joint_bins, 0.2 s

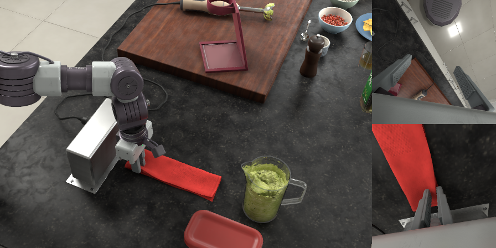R joints 108 58 -122 57 -79 15 -46, 507 -578 3, 4 -4 -100, -71 -71 0, 14. L joints 159 -4 -133 87 -40 70 -173, 446 -14 317, 0 0 -100, 0 100 0, 104. Torso joints 690. Camera 325 -1323 1025, 26 62 -74, 93 -36 2

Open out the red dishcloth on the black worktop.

127 126 129 127 128 129 129 18 128 128 128 128 128 128 128 255 128
